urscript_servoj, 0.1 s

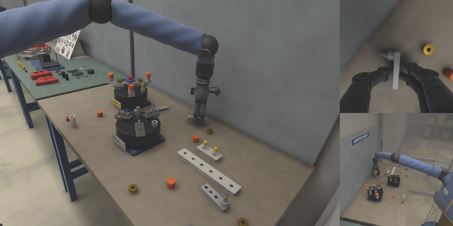R joints 108 17 114 67 68 27 -9, 758 -822 33, 0 0 -100, -97 -23 0, 9, tips 0 -17 176, 15 15 178, -15 15 178. Torso joints 573. Base. Camera -134 -968 540, 83 27 -48, 34 -94 5
servoj([1.8907, 0.3005, 1.9970, 1.1721, 1.1939, 0.4728, -0.1592])
rq_move(239)
set_thumb([0.000, -0.017, 0.176])
set_index([0.015, 0.015, 0.178])
set_middle([-0.015, 0.015, 0.178])
set_torso([0.573])
set_base([0.000, 0.000, 0.0000])

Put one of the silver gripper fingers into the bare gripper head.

servoj([1.9231, 0.2711, 2.0022, 1.2536, 1.1631, 0.4762, -0.0550])
rq_move(255)
set_thumb([0.000, -0.008, 0.173])
set_index([0.015, 0.008, 0.176])
set_middle([-0.015, 0.008, 0.176])
set_base([0.000, 0.000, -0.0002])
